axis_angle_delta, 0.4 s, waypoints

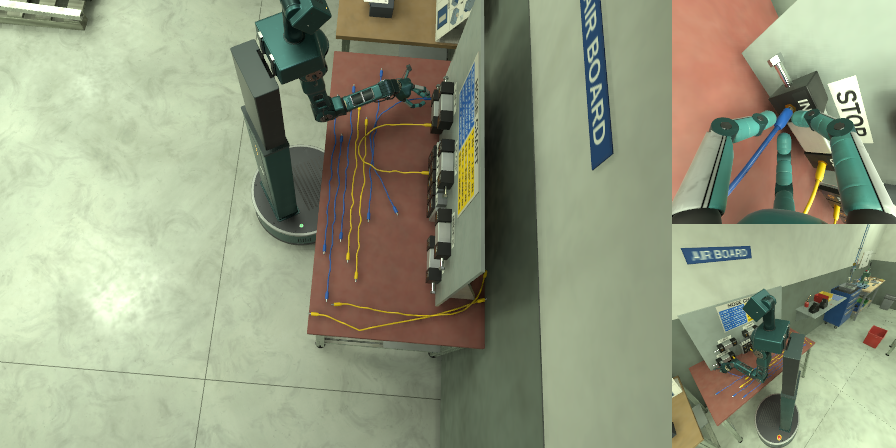R 579 -83 82, 76 -42 -49, -20 -88 44, 23, tips 0 -20 153, 17 10 153, -17 10 152. Base. Camera -346 -1001 2122, 15 26 -95, 90 -43 3

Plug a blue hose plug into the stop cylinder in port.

position: 0.5 -0.2 -0.6; gripper: 2.4; thumb: 0.0 0.0 0.0; index: 0.0 0.0 0.0; middle: 0.0 0.0 0.0
base: 0.0 0.0 0.0
